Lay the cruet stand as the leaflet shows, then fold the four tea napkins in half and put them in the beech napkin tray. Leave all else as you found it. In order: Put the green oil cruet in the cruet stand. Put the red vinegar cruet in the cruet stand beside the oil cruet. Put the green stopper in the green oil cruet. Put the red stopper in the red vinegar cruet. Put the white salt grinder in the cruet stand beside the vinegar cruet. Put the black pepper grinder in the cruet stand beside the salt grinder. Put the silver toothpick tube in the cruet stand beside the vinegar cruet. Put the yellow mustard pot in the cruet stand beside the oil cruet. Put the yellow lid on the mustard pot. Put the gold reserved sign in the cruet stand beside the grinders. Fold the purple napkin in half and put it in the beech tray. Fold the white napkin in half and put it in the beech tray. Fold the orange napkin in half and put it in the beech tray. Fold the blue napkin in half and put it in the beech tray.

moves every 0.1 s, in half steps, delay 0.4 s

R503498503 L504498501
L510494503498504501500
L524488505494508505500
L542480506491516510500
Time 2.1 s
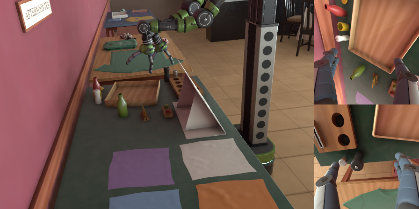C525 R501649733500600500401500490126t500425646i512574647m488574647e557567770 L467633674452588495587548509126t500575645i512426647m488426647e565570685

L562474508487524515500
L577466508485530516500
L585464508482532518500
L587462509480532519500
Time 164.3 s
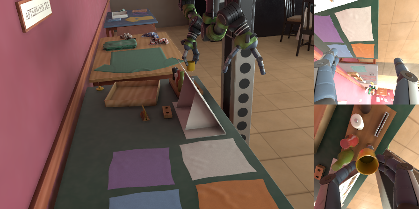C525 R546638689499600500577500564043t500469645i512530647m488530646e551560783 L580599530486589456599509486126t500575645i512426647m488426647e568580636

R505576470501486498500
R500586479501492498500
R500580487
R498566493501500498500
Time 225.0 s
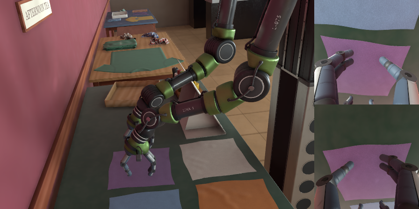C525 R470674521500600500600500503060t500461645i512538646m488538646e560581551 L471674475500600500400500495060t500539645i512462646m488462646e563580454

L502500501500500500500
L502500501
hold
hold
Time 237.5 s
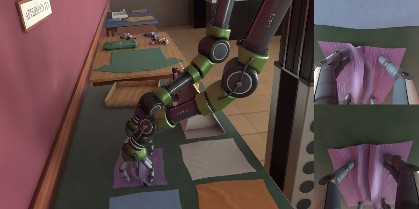C525 R468680519501600500600499502072t500461647i512550648m488549648e554580548 L468680475500600500400500499067t500538647i512451648m488457648e555577456

Rt500500499i500501500m500515498 Lt500501500i500510500
Rt500504500i500497500m500508498 Li500509500m500501500
Rt500508502i500493502m500493501 Lt500506501i500503501m500494501
R504502501499500502500t500516503i500487502m500483501 Lt500517501i500492501m500483501
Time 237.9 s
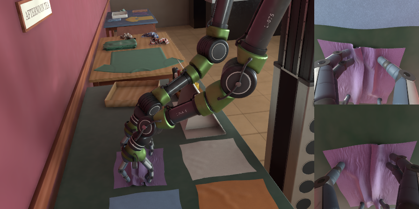C525 R467680519501600500600499502105t500436646i512562647m488554647e553580548 L468680475501600500400501499058t500535645i512455647m488464646e555577456

Rt500521502i500483502m500479501 Lt500525500i500484500m500475500
Rt500515501i500486501m500484501 Lt500522499i500483499m500475499
Rt500508500 Lt500512499i500483498m500478498
Rt500504499i500491500m500494500 Li500484498m500484498
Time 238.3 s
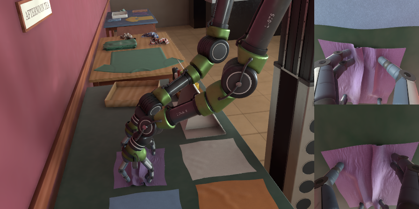C525 R468680519500600500600500501108t500438646i512563647m488562647e553580548 L468680475500600500400500499060t500538646i512456647m488464647e555577456

Rt500501499i500494500m500495500 Lt500501500i500485498m500497499
Rt500500499i500495500m500496500 Lt500498500i500494499m500505500
Rt500497500i500498500m500499500 Lt500491501i500509501m500508502
Rt500493500i500502500m500506500 Lt500480502i500520502m500514503
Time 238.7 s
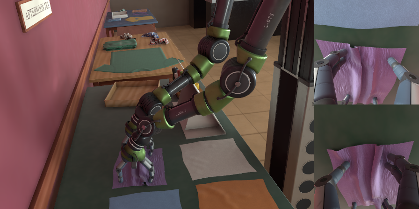C525 R468680519500600499600500501085t500451647i512555647m488550647e554580548 L468680475500600500400500499104t500562645i512444647m488437646e555577456

Rt500490500i500505500m500510500 Lt500472501i500527502m500521503
Rt500490499i500505500m500510500 Lt500480500i500521501m500518502
Ri500505500m500511500 Lt500490499i500514500m500513500
Rt500498500m500511499 Lt500495499i500511499m500512499
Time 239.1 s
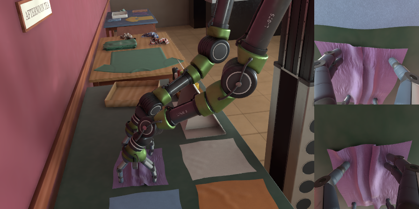C525 R468680519501600499600499501083t500451646i512553647m488549647e554580548 L468680475500600500400500499107t500561645i512436646m488437646e555577456

Ri500501500m500512499 Lt500497499
Rt500501500m500505499 Lt500498499i500507499m500508499
Rt500505501i500497501m500497500 Lt500503500i500501500m500502500
Rt500513501i500491501m500490500 Lt500512500i500492500m500496500
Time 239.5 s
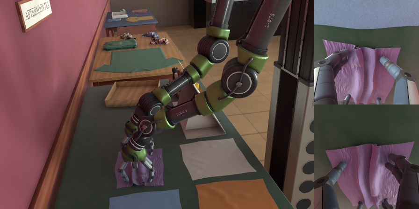C525 R467680519500600499600500501098t500440645i512558647m488552647e553580548 L468680475500600500400500499073t500540646i512454647m488447648e556577456

Rt500520500i500485501m500484500 Lt500517500i500487500m500491500
Rt500516500i500487501m500487500 Lt500517500i500485500m500490500
Rt500510499i500488500 Lt500509500i500485500m500490500
Ri500488500m500492500 Lt500503500i500486499m500491499
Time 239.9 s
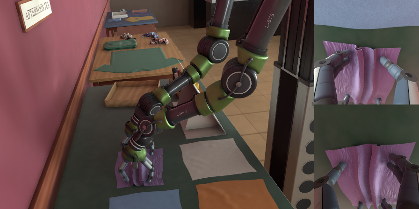C525 R468680519500600499600500501097t500442646i512558647m488555647e553580548 L468680475500600500400500499069t500541645i512457646m488452647e556577456

Rm500494500 Li500487499m500493499
Rt500501500i500491500 Li500496500m500498500
Rt500498500i500495500m500499500 Lt500495501i500506501m500505501
Rt500491500i500501500m500506500 Lt500486501i500514501m500513502
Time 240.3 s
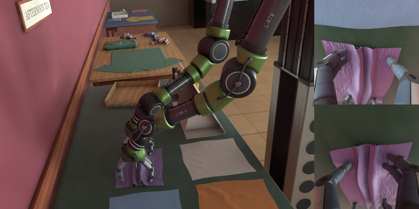C525 R468680519500600499600500501076t500456646i512554647m488545647e554580548 L468680475500600500400500499093t500558646i512449647m488446647e555577456

Rt500487500i500505500m500511500 Lt500477500i500520500m500519501
Ri500506500m500512500 Lt500479499i500520499m500518500
Ri500506500m500512500 Lt500488499m500515500
Rm500512500 Lt500492498i500513499m500515499
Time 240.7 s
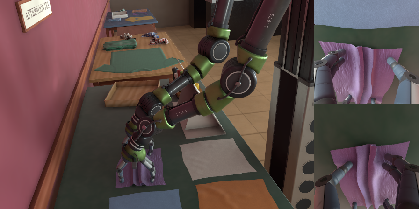C525 R468680519501600499600499501072t500457645i512549647m488543647e554580548 L468680475500600500400500499098t500558646i512445647m488441647e555577456

Ri500505500m500511499 Li500508500
Rt500501500i500503500m500507499 Lt500498499i500505500
Ri500501500 Lt500505501i500499501m500507500
Ri500501500 Lt500514501i500489501m500496500
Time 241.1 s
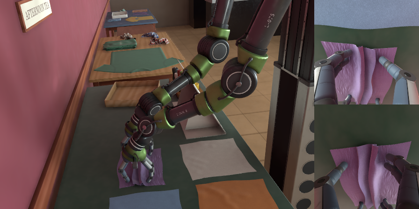C525 R467680519500600499600500502090t500445645i512553647m488551647e553580548 L468680475501600500400501499063t500537645i512463646m488451647e555577456

Rt500501500m500501500 Lt500519501i500482501m500491500
Rt500502500i500500501 Lt500517500i500481500m500490500
Rt500507501i500495501m500495501 Lt500509500i500480500m500491500
Rt500511500i500491500m500490501 Li500480499m500496500
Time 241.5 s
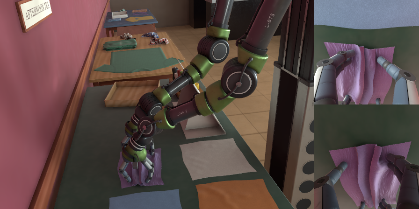C525 R467680519500600499600500501094t500445645i512554647m488557646e553580548 L469680475501600500400501499056t500535645i512466646m488457646e555577456

Rt500512500i500489500m500489501 Li500481499m500499500
Rt500509500 Li500483499m500501500
Rt500492500i500502500m500499500 Li500487499
Rt500488500m500501500 Li500497500
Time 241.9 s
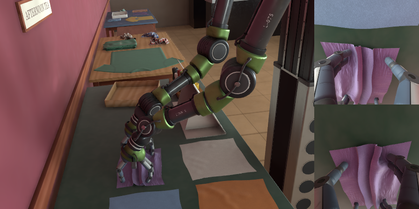C525 R467680519500600500600500501090t500448646i512554647m488556647e554580548 L467680475500600500400500499086t500554645i512455647m488446647e555577456

Rt500487500i500505501 Lt500496500i500505501m500503500
Rt500492499i500505500 Lt500491501i500512502m500507501
Rt500494499 Lt500485500i500515502m500512501
Rt500499499i500504500
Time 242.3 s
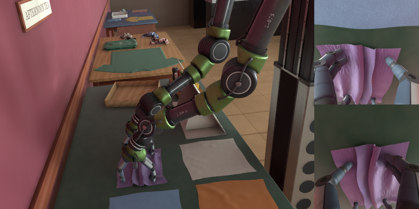C525 R468680519500600499600500501081t500453646i512550646m488552647e554580548 L468680475500600500400500499095t500554646i512437646m488448646e555577456

R502498501500500500500t500503500m500499500 L502500501t500488500i500512501m500511500
Ri500505500 L500500500t500490499i500514500m500512499
Lt500490499i500515500m500512499
Ri500501500 Lt500490498i500516499m500511499
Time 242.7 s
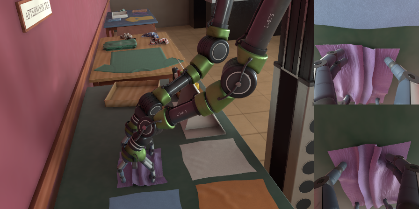C525 R468680519500600499600500501094t500442645i512552646m488554647e553580548 L468680475500600500400500499083t500547646i512444647m488451647e556577456

Ri500498500 Lt500491498i500517499m500510499
Ri500497500 Lt500493499m500508499
Lt500516502i500497500m500486501
Lt500526502i500484500m500476501
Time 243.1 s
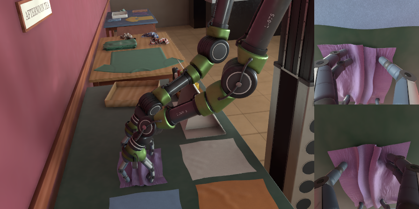C525 R467680519501600500600499501092t500445645i512556647m488553647e554580548 L468680475501600500400501499060t500535645i512451647m488463646e556577456

Li500481500m500478501
Li500483500m500485500
Li500489499m500490499
Li500498500m500491499
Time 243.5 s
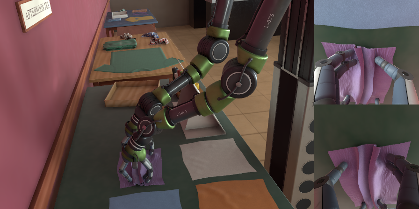C525 R468680519500600499600500501091t500445645i512554647m488553647e554580548 L468680475500600500400500499057t500536645i512460646m488464646e556577456

Li500504500m500492499
Li500506501
Li500506500m500498500
Li500506500
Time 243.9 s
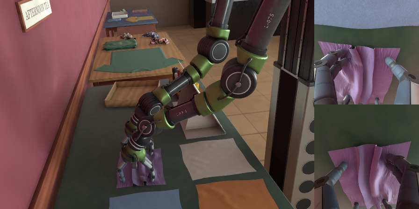C525 R467680519500600499600500501091t500445645i512553647m488553647e554580548 L468680475500600500400500499092t500554645i512441646m488448647e556577456

Lm500501500
Li500504500m500502500
Li500503501
Li500503501m500503501
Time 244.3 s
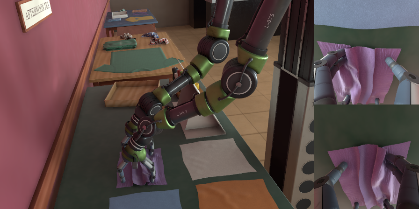C525 R468680519500600499600500501091t500445645i512553647m488553647e554580548 L468680475500600500400500499094t500554645i512445646m488443646e556577456

Lm500503501
hold
hold
R500502500t500499500i500501500m500501500 L500502500t500502500i500500501m500499500
Rt500498500i500502500m500502500 Li500499501
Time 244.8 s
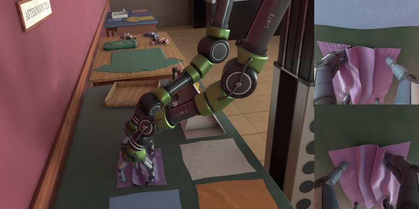C525 R467680519500600499600500501091t500445645i512553647m488553647e554580548 L468680475500600500400500499091t500554645i512447646m488445646e556577456

Lm500499500
hold
Ri500502500m500502500 Lt500502500i500498500m500498500
Rt500498500i500504500m500504500 Lt500503500i500497500m500497500
Ri500505500m500505500 Li500496500
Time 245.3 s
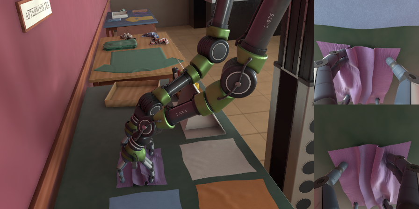C525 R467680519501600500600499502094t500444645i512554646m488554647e553580548 L468680475500600500400500499093t500556645i512446647m488445647e555577456

Rt500498500
Ri500504500m500504500 Lt500502500i500495500m500498500
Rt500497500i500506500m500506500 Lt500503500i500493500m500497500
Rm500506499 Li500492499
Ri500502500m500506499 Li500492499
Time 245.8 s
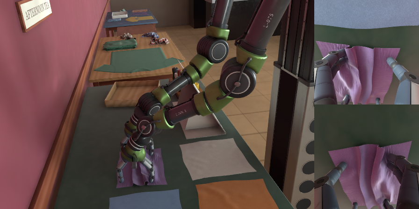C525 R467680519501600499600499502099t500442645i512558647m488557647e553580548 L467680475500600500400500499098t500559646i512444647m488443647e555577456

Rt500496500m500506499 Lt500502500i500491499m500497500
Rt500495500i500501500m500503500 Lt500502500i500493499m500496500
Rm500499500 Lt500502500i500499500m500494499
Rt500494500i500504500m500500501 Lt500503500i500501500m500491499
hold
